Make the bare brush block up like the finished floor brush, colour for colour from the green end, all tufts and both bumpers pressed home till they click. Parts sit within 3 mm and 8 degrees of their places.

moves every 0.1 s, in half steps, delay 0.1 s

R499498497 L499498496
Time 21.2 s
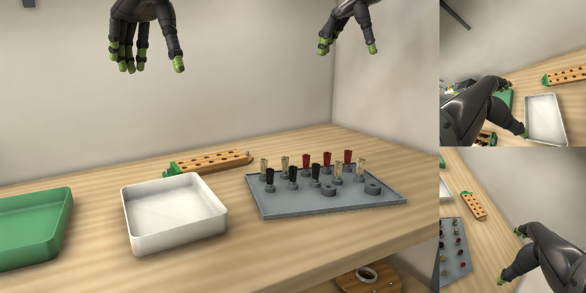C520 R574513433499600502427498568096t515488623i521606624m504606625r487607622l472604602e636515385 L475507381500600498572499431096t515512623i521394624m504394625r487393622l472396602e451464296

L484498491500502500500
L462498481500506500500
R501496496 L444498473500508500500
L438498469500510500500
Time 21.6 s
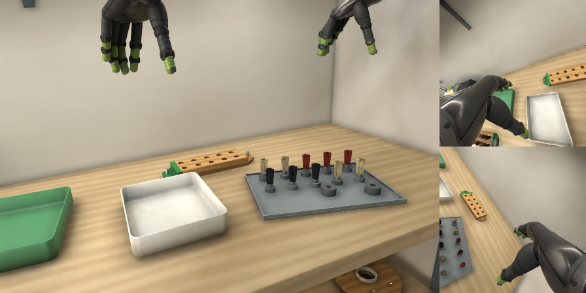C520 R574513433499600502427498568096t515488623i521606624m504606625r487607622l472604602e636515385 L470507378500600498570499429096t515512623i521394624m504394625r487393622l472396602e447465291

R499496496 L440498472500510500500
L438498476502510501500
L438498476500508500500
L437498475500508500500e479502455
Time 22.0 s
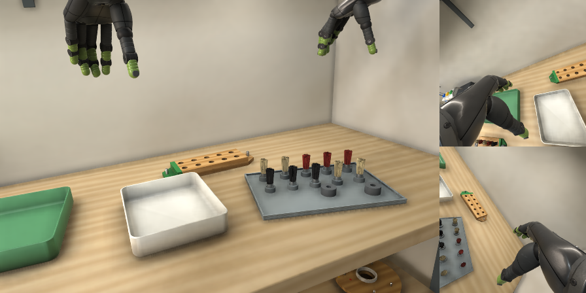C520 R574513433499600502427498568096t515488623i521606624m504606625r487607622l472604602e636515385 L458507374500600498565499424096t515512623i521394624m504394625r487393622l472396602e442467282

L435498473500508500500
L436498471502510501500
L436498471500510500500
L435498473500510500500
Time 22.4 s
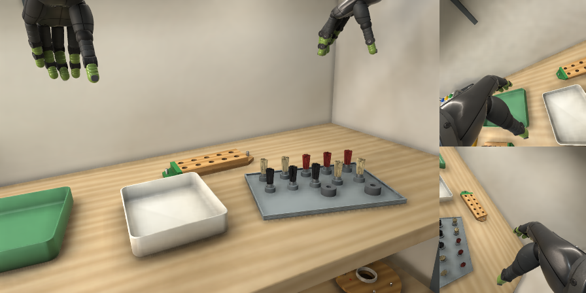C520 R574513433499600502427498568096t515488623i521606624m504606625r487607622l472604602e636515385 L445507369500600498560499420096t515512623i521394624m504394625r487393622l472396602e438468273

L437498475500508500500
L440498476500508500500
L454496481502506501500
hold
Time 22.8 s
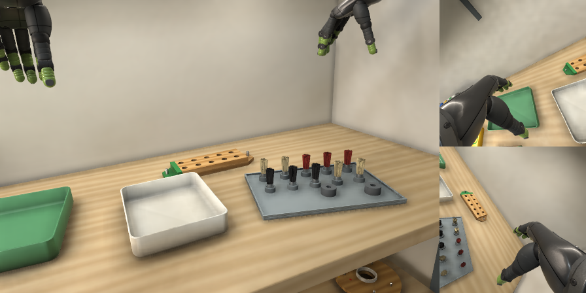C520 R574513433499600502427498568096t515488623i521606624m504606625r487607622l472604602e636515385 L433507365500600498556499417096t515512623i521394624m504394625r487393622l472396602e436469267

hold
L501498496500500500500
hold
hold
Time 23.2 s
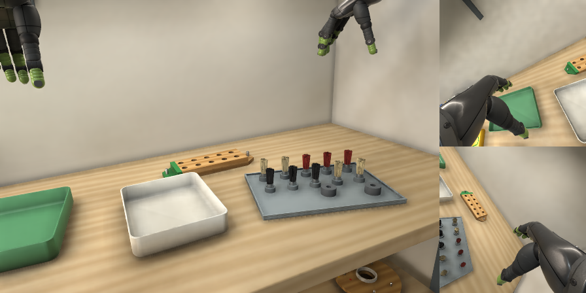C520 R574513433499600502427498568096t515488623i521606624m504606625r487607622l472604602e636515385 L433507364500600499556499417096t515512623i521394624m504394625r487393622l472396602e436470266

Ri499500500m500492500r500498500
Ri497500500m500470494r500475500l501490505
Ri495500500m501447474r501445484l504460505
Ri495500500m502450454r502442458l507438483
Rm502472458r502464447l506450456
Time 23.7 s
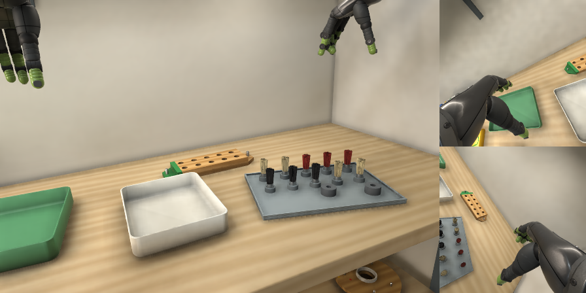C520 R574513433499600502427498568080t515488623i517605624m505560609r488562614l475575610e636515385 L433507364500600499556499417096t515512623i521394624m504394625r487393622l472396602e436470266

Rl503477457
Rl500498478
Rm500499498r501500496l500500494
Rl501500498
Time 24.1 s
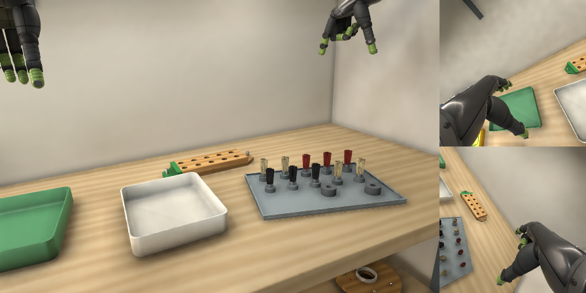C520 R574513433499600502427498568072t515488623i515605624m506544575r490540567l478538563e636515385 L433507364500600499556499417096t515512623i521394624m504394625r487393622l472396602e436470266

Rr500500499l501500498
Rl501500498
hold
Rl500500499
hold
Rl500501499
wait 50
R493506489500504500500t500502500i500496501
R488516479500506500500t500504501i500491503l500500499
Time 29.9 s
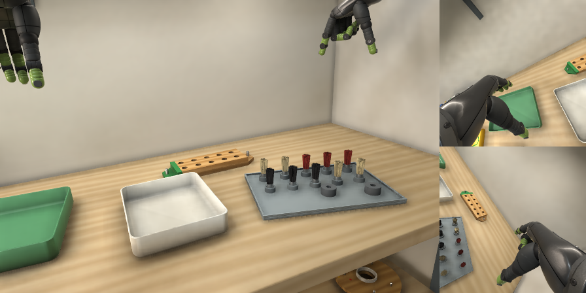C520 R574513433499600502427498568071t515488623i515604624m506543574r490540566l479539560e636515385 L433507364500600499556499417096t515512623i521394624m504394625r487393622l472396602e436470266

R481526469500510500500t500517504i500479504m500500498r500500498l500500498
R476528463502512501500t500508501i500494500m500501500r500500501l500500499
R470536457500514500500m500500501r500500501
R464544450500516500500t500500498i500503498m500500501l500500501
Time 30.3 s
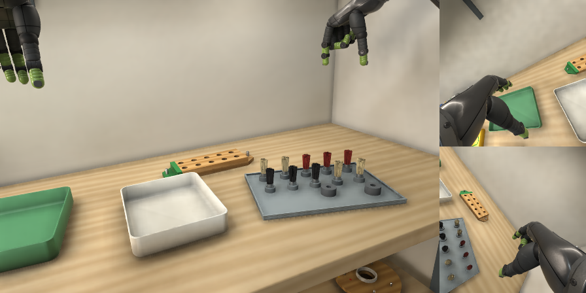C520 R569519427499600503432498574054t515499625i515593626m506544574r490540566l478539559e635520382 L433507364500600499556499417096t515512623i521394624m504394625r487393622l472396602e436470266

R459552445500518500500t500506499i500497499
R457554444502520501500t500505500i500492500
R456554441500520500500t500509500
R456554441500520500500t500507500i500492500
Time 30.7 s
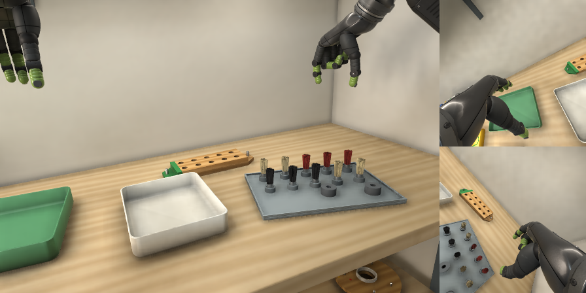C520 R561530416500600503443497582045t515505624i515587625m506544575r490540566l478539560e634526378 L433507364500600499556499417096t515512623i521394624m504394625r487393622l472396602e436470266

R457554440500520500500t500511500i500489500
R458554440500520500500t500511500i500493500
R460552441500520500500t500510500i500491500
R464550448500518500500t500509500i500495500
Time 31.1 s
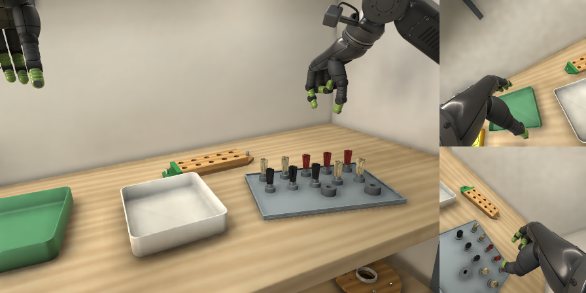C520 R552541405500600503454497589027t515518624i515576625m506544574r490540566l478539560e629532375 L433507364500600499556499417096t515512623i521394624m504394625r487393622l472396602e436470266

R468550456500514500500t500507500i500495500
R474550464500510500500t500503500i500495500 L501498498
R481550473t500502500
R489548482t500504499i500496499r500500499
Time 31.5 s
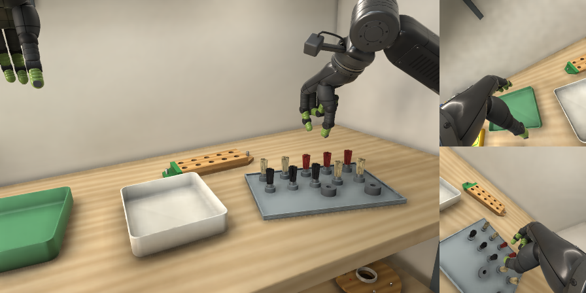C520 R547551398500600503461497592018t515524625i515570625m506543574r490540566l478539560e626538370 L433507364500600499556499417096t515512623i521394624m504394625r487393622l472396602e436470267

R495544490t501513497i501488497m500500497r500500497l501500498
R499536496t500502500i500498500m500500499r500500499l501500500
R501528498t500506499i500494499m500500499r500500499l501500499
R503520499t499493502i499505502m500500502r500500502l500500501
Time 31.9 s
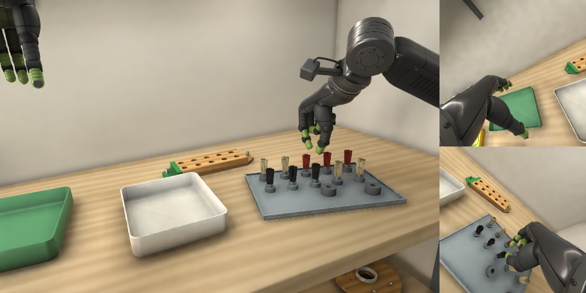C520 R546559397500600503461498592008t515531623i516564624m506543573r490540565l479539559e628539366 L433507364500600499556499417096t515512623i521394624m504394625r487393622l472396602e436470267

R501510498
Rt500494501r500500501
Rt500498500
R501498498
hold
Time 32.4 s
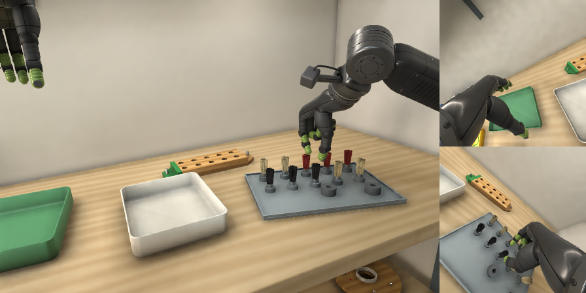C520 R546560397500600503461498592015t515526624i515568626m506543574r490540566l479539560e629539365 L433507364500600499556499417096t515512623i521394624m504394625r487393622l472396602e436470267

R501504498
R501514498
R503524499
R503526499
R501524498
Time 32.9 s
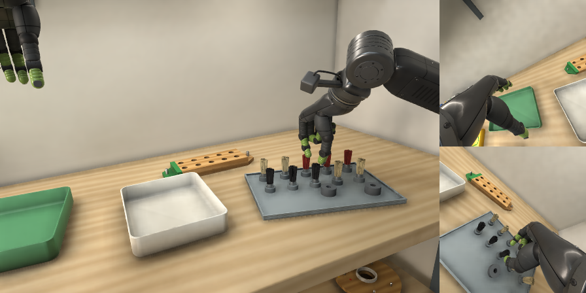C520 R546564397500600503461497592015t515526624i515568626m506543574r490540566l479539560e630540363 L433507364500600499556499417096t515512623i521394624m504394625r487393622l472396602e436470267

R501522498
R501518498
R501512498
R501506498
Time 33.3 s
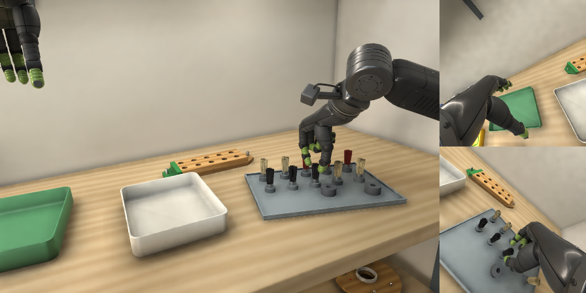C520 R546568397500600503461498592015t515526624i515568626m506543574r490540566l479539560e631540361 L433507364500600499556499417096t515512623i521394624m504394625r487393622l472396602e436470267

R501502498
hold
hold
Rt500506500i500494500
hold
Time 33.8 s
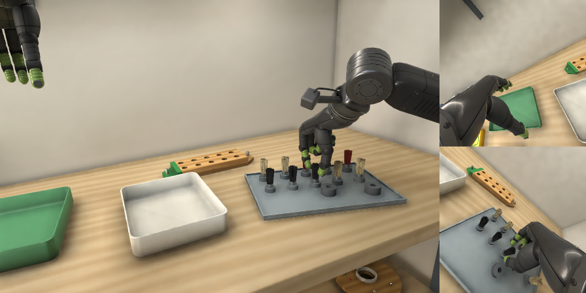C520 R546569397500600503461498592015t515526624i515568626m506543574r490540566l479539560e631540361 L433507364500600499556499417096t515512623i521394624m504394625r487393622l472396602e436470267

Rt500506500i501493500
Rt500505500i501493500
Rt500504500i501493500
Rt501505499i501493498
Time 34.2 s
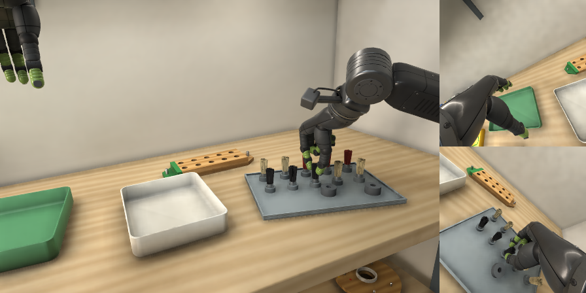C520 R546569397500600503461498592005t515532625i516560626m506543574r490540566l479539560e631540361 L433507364500600499556499417096t515512623i521394624m504394625r487393622l472396602e436470267

Rt502519493i503481492m500500497r500500498l500500498
Rt504531486i506471485r500500497l501500497
Rt504535483i507468482m500500497r500500497
Rt502526489i505475488m500500497r500500497l501501497
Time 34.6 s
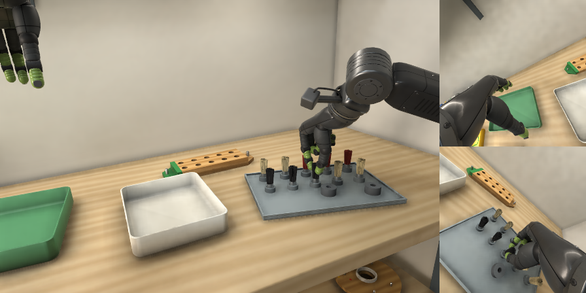C520 R546569397500600503461497592002t516534624i516558625m506544572r490540564l479539557e631540361 L433507364500600499556499417096t515512623i521394624m504394625r487393622l472396602e436470267

Rt501517493i503482492m500500497r500500497
Rt501514495i503485494m500500497r500500497l500500498
Rm500500497r500500497l500500498
Rm500500497l500501498
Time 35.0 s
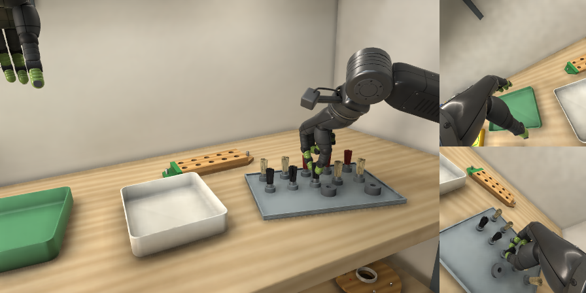C520 R546569397500600503461498592003t515534624i516558625m506544568r490540560l479540554e631540361 L433507364500600499556499417096t515512623i521394624m504394625r487393622l472396602e436470267

Rm500500497r500501497l500501498
R501496498
Rm500500497l500501498
Rm500501498r500501499
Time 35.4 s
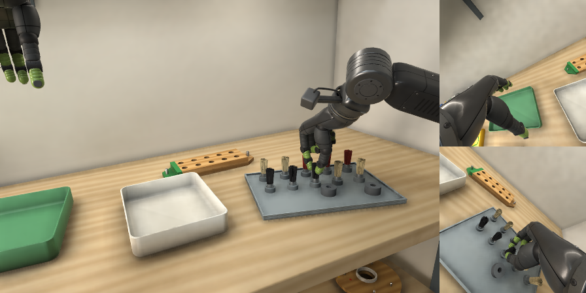C520 R546569397500600503461498592003t515533624i517558625m506544565r490541557l478541552e631540361 L433507364500600499556499417096t515512623i521394624m504394625r487393622l472396602e436470267

hold
hold
R501486496r499501499
R501474496
R501462498
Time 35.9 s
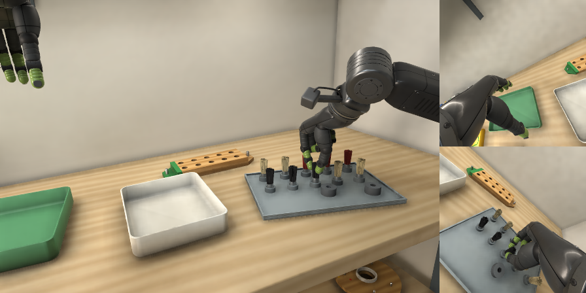C520 R546567397500600503461497592003t515533624i517558625m506545563r490542556l478541551e631540361 L433507364500600499556499417096t515512623i521394624m504394625r487393622l472396602e436470267

R501454498
R500442500500494500500
R496436505500486500500
R481442521500478500500
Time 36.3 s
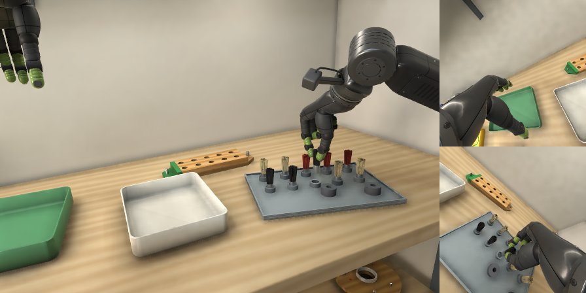C520 R546558397500600503459497591003t515533624i517558625m506545563r490542556l478542551e629538366 L433507364500600499556499417096t515512623i521394624m504394625r487393622l472396602e436470267

R464454539500474500500
R449474553500472500500
R443490559500472500500
R440496562500472500500t502519494i502482493r500501500
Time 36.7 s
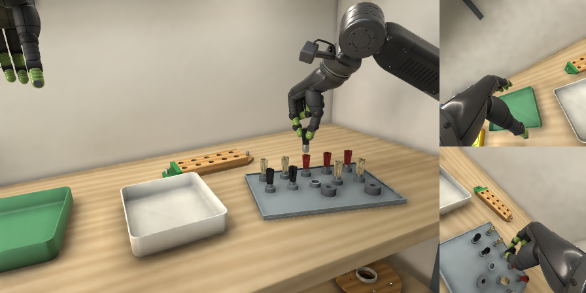C520 R540551405500600503444497583003t515533624i517558625m506545563r490542556l478542551e622535376 L433507364500600499556499417096t515512623i521394624m504394625r487393622l472396602e436470267

R439496564500474500500t503522492i503479491
R439494564499474502500t503525490i504476489
R438496562501472503500t504528488i506473487
R437496564501472503500t504531486i506470484
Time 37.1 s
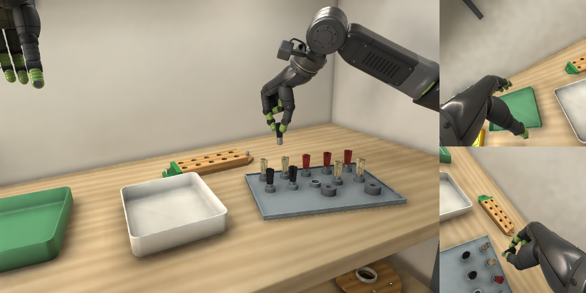C520 R528550418500600502430498571002t516534624i516558625m507545563r490543556l478542551e612532384 L433507364500600499556499417096t515512623i521394624m504394625r487393622l472396602e436470267

R439498564502472501500t504532485i506468483
R442496563502472501500
R442496561501472503500i506468483
R443498557501474503500
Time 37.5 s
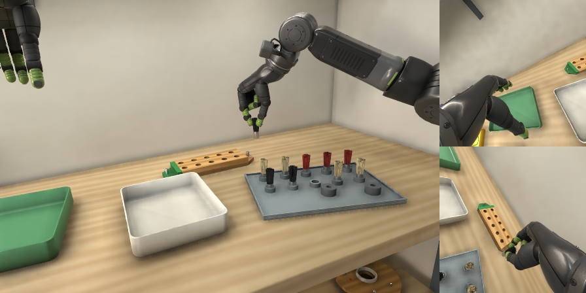C520 R517550431500600502418498556002t516535624i517558625m507545563r490543556l478542551e601528391 L433507364500600499556499417096t515512623i521394624m504394625r487393622l472396602e436470266

R447502552502476501500
R454510546502482501500
R461516542500488500500
R474528529500494500500
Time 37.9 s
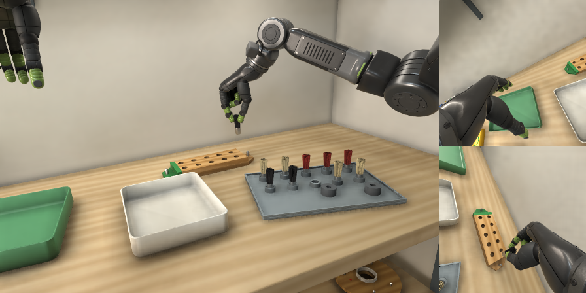C520 R507551442499600502410498544002t516535624i516558625m507545563r490543556l478542551e589524395 L433507364500600499556499417096t515512623i521394624m504394625r487393622l472396602e436469266

R484536518
R494542506
R500536500t503525490i504475488m500500499r500500499
R501528496t503517494i503482493m500501498r500501499l500501499
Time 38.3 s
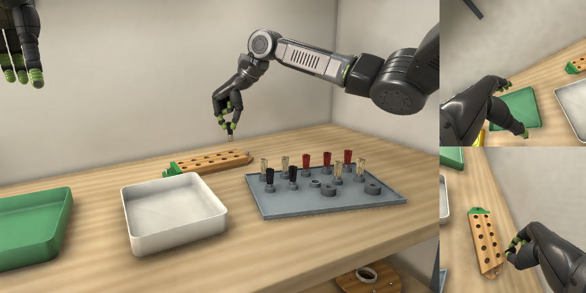C520 R504558445499600502409498542002t516535624i516558625m507545563r490543556l478542551e587525394 L433507364500600499556499417096t515512623i521394624m504394625r487393622l472396602e436469266

R501520498t502513495i502485494m500501499
R501510498
Rm500500501l500500501
hold
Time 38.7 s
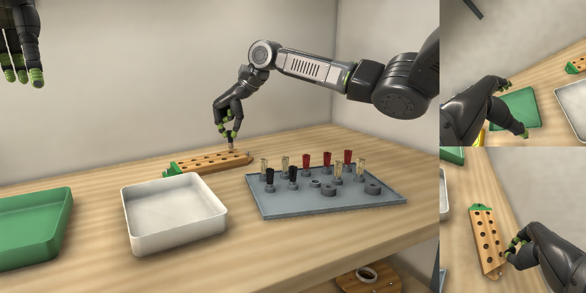C520 R504562445499600502409498542004t516534624i516558625m507546562r490544555l478542550e587526393 L433507364500600499556499417096t515512623i521394624m504394625r487393622l472396602e436469266

hold
hold
R501498498501500503500
R501500496503500505500
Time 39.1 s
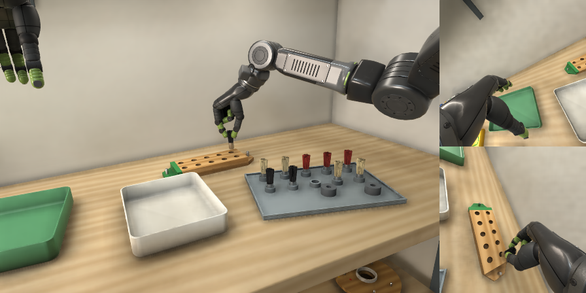C520 R504562445498600502409498542003t516534624i516558625m507546562r490544555l477542551e587526393 L433507364500600499556499417096t515512623i521394624m504394625r487393622l472396602e436469266

R502504494504500506500
R502506494
R499506496503500503500
R499506497
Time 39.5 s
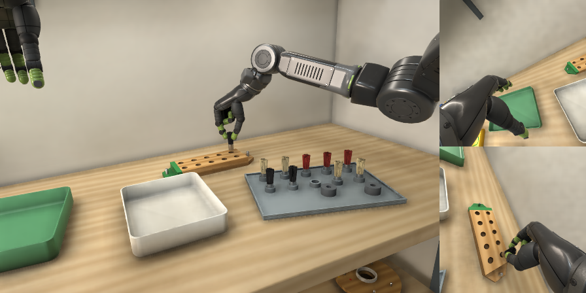C520 R504563445496600505410494542003t516534624i516558625m507546562r490544555l477542551e589527392 L433507364500600499556499417096t515512623i521394624m504394625r487393622l472396602e436469266

R499506496
R501506496
R501506496
R501506498
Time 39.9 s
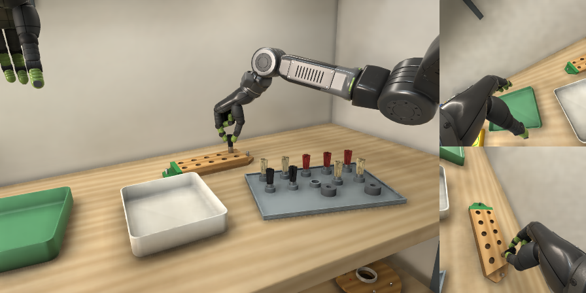C520 R504565445495600505410494542003t516534624i516558625m507546562r490544555l477542551e589528391 L433507364500600499556499417096t515512623i521394624m504394625r487393622l472396602e436470266

R501506498
R501508498
R501508498
R500508500
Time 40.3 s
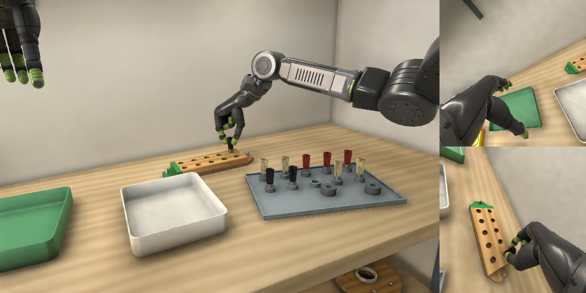C520 R504567445495600505410494542003t516534624i516558625m507546562r490544555l477542551e589529391 L433507364500600499556499417096t515512623i521394624m504394625r487393622l472396602e436469266

R501508498
R501508498t501516495i502484494r500499500
R501496498t502520493i503481492
Rt502522492i504480491
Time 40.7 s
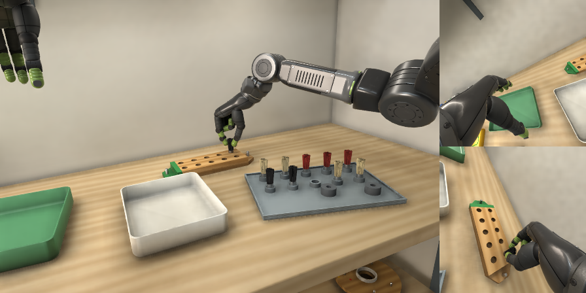C520 R504568445495600505410493542003t516533624i516557625m507546562r490543556l477542551e589529391 L433507364500600499556499417096t515512623i521394624m504394625r487393622l472396602e436470266

R500496500
hold
hold
hold
